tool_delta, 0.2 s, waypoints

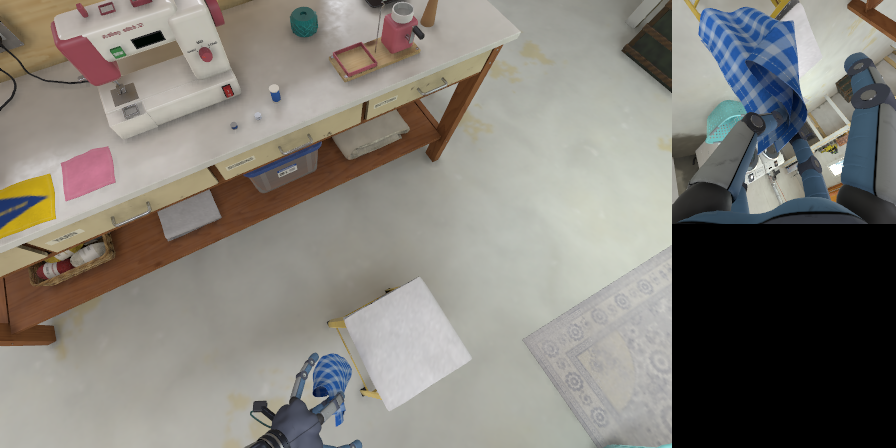R -4 699 -115, 60 73 33, 64 -68 36, 0, tips 0 -6 148, 89 0 145, 0 10 150, -89 0 145. Base. Camera 1618, 0 93 36, 100 0 0

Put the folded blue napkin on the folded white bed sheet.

R477518530502491498501t500515492i500500500m501475485r500500500 B500500500
